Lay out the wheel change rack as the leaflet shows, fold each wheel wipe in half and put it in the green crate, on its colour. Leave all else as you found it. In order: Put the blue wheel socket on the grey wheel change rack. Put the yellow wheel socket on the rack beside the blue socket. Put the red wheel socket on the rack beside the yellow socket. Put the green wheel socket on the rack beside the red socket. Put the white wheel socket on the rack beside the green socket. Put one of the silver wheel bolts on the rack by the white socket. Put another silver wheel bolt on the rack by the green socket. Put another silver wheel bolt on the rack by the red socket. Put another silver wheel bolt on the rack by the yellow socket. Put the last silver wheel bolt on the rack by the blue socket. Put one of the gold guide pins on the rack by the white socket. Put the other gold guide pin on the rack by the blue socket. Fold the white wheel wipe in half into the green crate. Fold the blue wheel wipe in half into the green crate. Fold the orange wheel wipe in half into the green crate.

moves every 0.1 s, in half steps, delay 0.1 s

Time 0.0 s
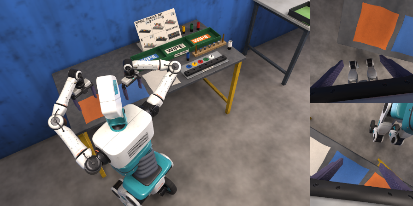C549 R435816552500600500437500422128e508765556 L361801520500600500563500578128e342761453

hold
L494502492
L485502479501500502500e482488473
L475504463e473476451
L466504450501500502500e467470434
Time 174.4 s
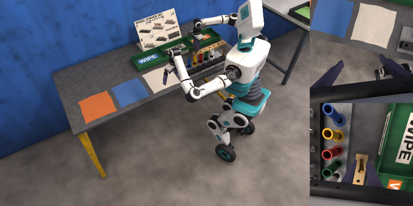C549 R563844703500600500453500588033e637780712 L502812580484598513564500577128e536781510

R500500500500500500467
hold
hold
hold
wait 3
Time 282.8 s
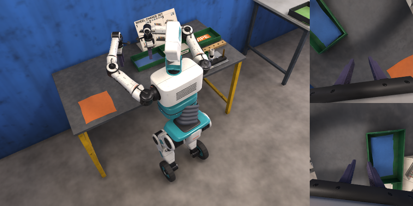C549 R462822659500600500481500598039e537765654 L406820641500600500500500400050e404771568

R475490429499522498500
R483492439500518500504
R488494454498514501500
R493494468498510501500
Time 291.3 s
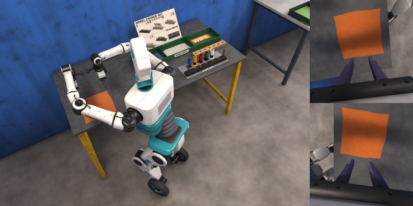C549 R378820577500600500458500591050e441761617 L333820555500600500543500410050e363771489

hold
hold
R499514498 L499514498
R496532497 L498532496
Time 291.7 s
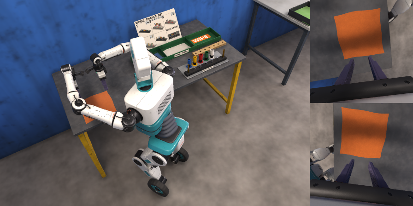C549 R378820577500600500458500591050e441761616 L332820555500600500543500410050e362771489

R496550496500498500500 L499550494500498500500
R497562495 L501560493
R496572496500498500500 L499566489500498500500
R497576495500498500500 L499568489
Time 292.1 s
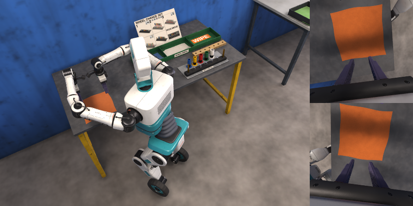C549 R378830576500600500457500590050e440765617 L332830554500600500544500410050e360776485

R499574494500498500500 L498564492500498500500
R499568494 L499558494
R500556496498498501500 L500552496
R501546497 L501544497
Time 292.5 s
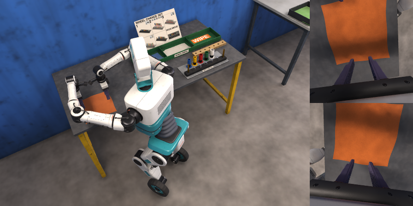C549 R377846574501600500456500590050e437773618 L332844552500600500545500411050e359783482

R502538499 L501536497
R500530500 L500528500
R500522500 L500522500
R500514500 L500516500
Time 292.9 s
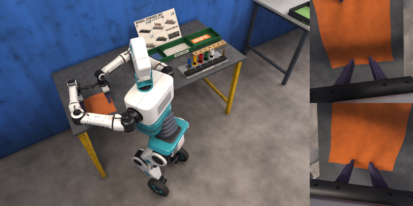C549 R377855574501600500455501589050e436777619 L332853551500600500545500411050e358787481

R500506500
R500502500
hold
hold
R500502500
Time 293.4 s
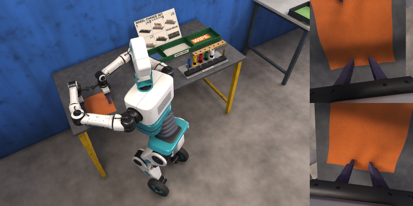C549 R377857574500600500455501589050e436778619 L332855551500600500545500411050e358788481

R500506500
R500508500
R500508500
R500508500
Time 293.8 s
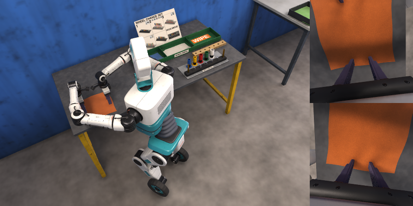C549 R377858574500600500455501589050e436779619 L332855551500600500545500411050e358788481

R500510500
hold
R500510500500500500500
R500510500500500500494
hold
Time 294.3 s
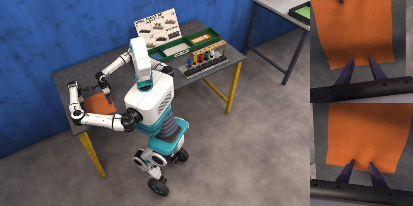C549 R377859574500600500455500589050e436779619 L332855551500600500545500411050e358788481

hold
R500508500
hold
hold
R500508500500500500494
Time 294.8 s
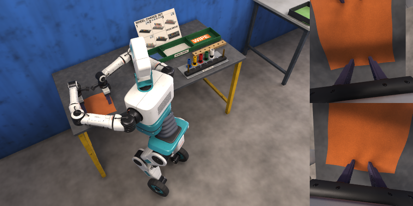C549 R377859574500600500455500589045e436779619 L332855551500600500545500411050e358788481

hold
hold
hold
R500510500500500500495
hold
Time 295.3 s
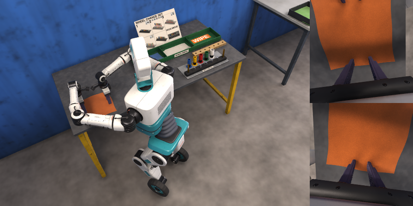C549 R377859574500600500455500589035e436779619 L332855551500600500545500411050e358788481

hold
R500508500
R500508500500500500494
hold
hold
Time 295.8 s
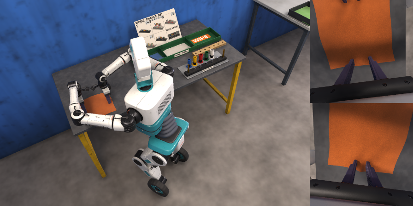C549 R377859574500600500455500589030e436779619 L332855551500600500545500411050e358788481

hold
R501510502500500500494
hold
R501508502
hold
R501510502500500500494
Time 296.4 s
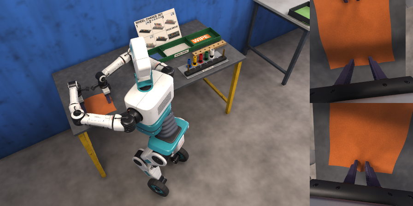C549 R377859574500600500455500589025e436779619 L332855551500600500545500411050e358788481

hold
hold
R501508502
R501508502502500499494
hold
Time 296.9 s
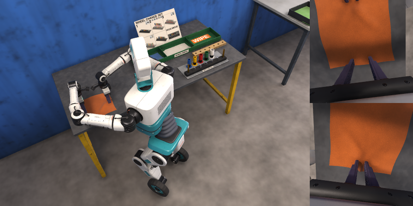C549 R377859574500600500455500589020e436779619 L332855551500600500545500411050e358788481

R501510502
hold
R501510502500500500495
hold
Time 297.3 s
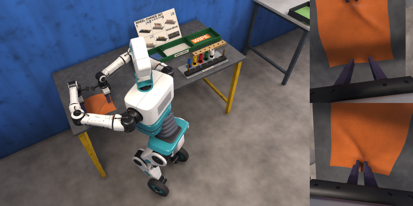C549 R377859574500600500455500589011e436779619 L332855551500600500545500411050e358788481

hold
R499508503
R499508503500500500496
hold
R501510502
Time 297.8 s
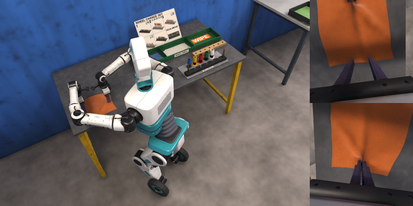C549 R377859574500600500455500589005e436779619 L332855551500600500545500411050e358788481

hold
R501510502501498497495
hold
R501508502500500500500
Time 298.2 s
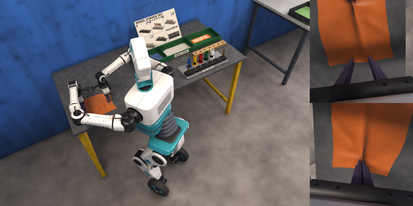C549 R377859574500600500455500589002e436779619 L332855551500600500545500411050e358788481

hold
R501510502
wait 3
L501502502502500499505
L502504504
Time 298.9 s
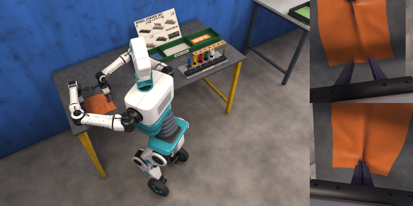C549 R377859574500600500455500589002e436779619 L332855551500600500545500411050e358788481

L503506505
L504506507500498500504
L505508506
L505508506500500500503
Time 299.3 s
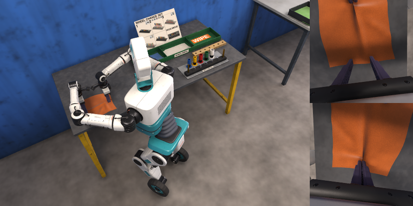C549 R377859574500600500455500589002e436779619 L333856552500600501546501411059e358788481

L504506504
L503506505
hold
L501504502
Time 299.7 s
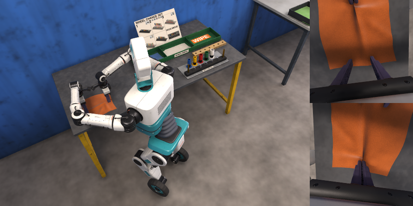C549 R377859574500600500455500589002e436779619 L334857553500600501546501411062e358789482

hold
L498500501500500500505
L498500501
hold
hold
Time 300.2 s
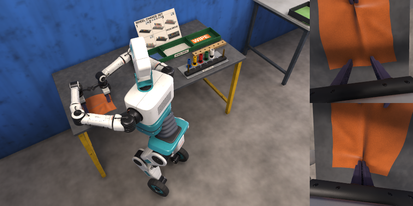C549 R377859574500600500455500589002e436779619 L334857553500600501546501411062e358789482

L500500500500500500505
L500500500500500500497
hold
hold
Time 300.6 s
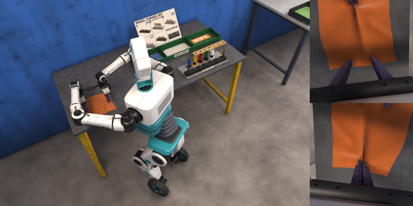C549 R377859574500600500455500589002e436779619 L334857553500600501546501411064e358789482

L498502501
L498506501
L500508500
L500510500
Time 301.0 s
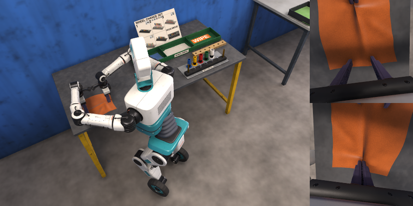C549 R377859574500600500455500589002e436779619 L334858554500600501546501411064e358789482

L500510500
L500510500
L500512500
hold
L500512500500500500495
hold
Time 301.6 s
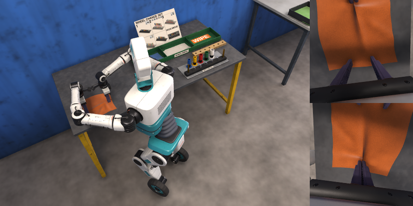C549 R377859574500600500455500589002e436779619 L334859554500600500546501411064e358790482

L500510500502500499495
hold
L499512503500500500494
hold
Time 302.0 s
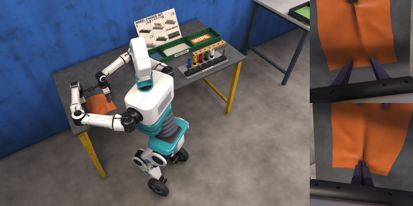C549 R377859574500600500455500589002e436779619 L334859553500600501546501411060e358790482

L499510503502500499494
hold
L498510501500500500495
hold
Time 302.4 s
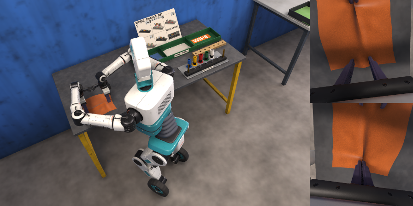C549 R377859574500600500455500589002e436779619 L334859553500600501546501411049e358790482

L498510501502500499494
hold
L498512501500500500494
hold
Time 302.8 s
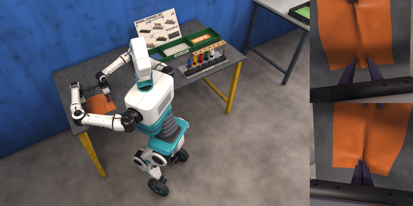C549 R377859574500600500455500589002e436779619 L334859553500600501546501411040e358790482

L498510501500500500494
hold
L498510501500500500495
hold
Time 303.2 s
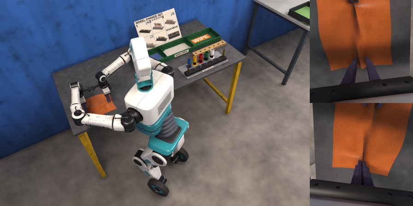C549 R377859574500600500455500589002e436779619 L334859553500600500546500411029e358790482

L498512501500500500494
hold
L500510500502502499494
hold
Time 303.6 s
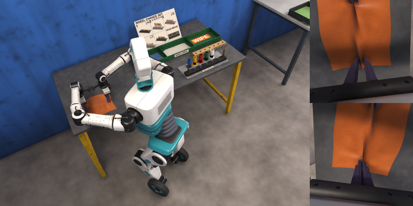C549 R377859574499600500455500589002e436779619 L334859554500600500546500411020e358790482

L498512501500500500495
hold
L498512501500500500497
L498510501
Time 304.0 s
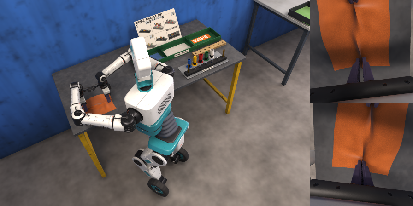C549 R377859574499600500455500589002e436779619 L334859553500600501546501411010e358790482

hold
hold
L499512498
hold
hold
hold
hold
hold
hold
hold
hold
hold
hold
hold
L499510498
hold
L499512498
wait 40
R501508502 L500508500
R501506502
R501504502 L500506500
R501502502 L499504498
L499504498499500498495
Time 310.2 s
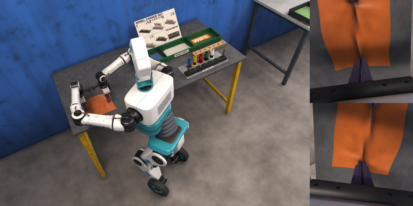C549 R377859574500600500455500589002e436779619 L334859554499600501546501411005e358790482

hold
hold
hold
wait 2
R502494499 L499496498
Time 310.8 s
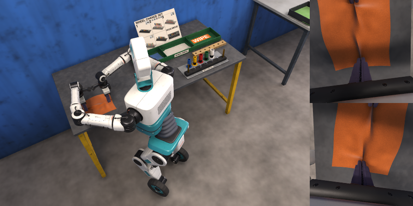C549 R377859574500600500455500589002e436779619 L334859554500600501546501411003e358790482

R502484499 L499486498
R502472499 L499474498
R502464499 L500468500
R502460499 L498464501
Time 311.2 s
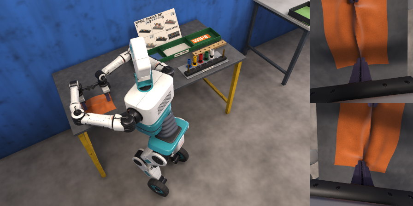C549 R377854574500600500455500589002e437777619 L334855554500600501546500411003e358788482

R503458501 L498462501
R501456502 L497460499
R501456502 L496460497
R501458502 L496462497
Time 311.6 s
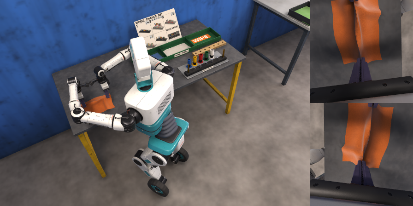C549 R377845574500600500455500589002e438773619 L334846554500600501546500411003e358784482

R501458502 L496462500
R501458502 L496462500
R502456504502498499500 L497462499
R505454509503496501500 L498460501501498502500
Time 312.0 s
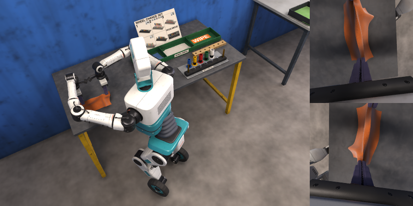C549 R377835574500600500455500589002e439769618 L334837554501600501546500411003e359780483

R505450515504494503500 L501456502502496504500
R505452527506492504500 L505454506503494505500
R504456538510488506500 L507452510505492506500
R505460549513484507500 L511454517507488510500
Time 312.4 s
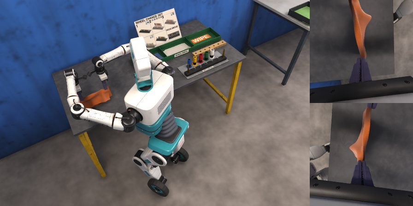C549 R378824578496600503450495587002e441764619 L335827555499600503548503413003e360776484

R504462556513482509500 L516458523511482512500
R506464560514480511500 L523460527512480514500
R507464562515480512500 L526458529513480513500
R508462563514480511500 L527458531513478513500
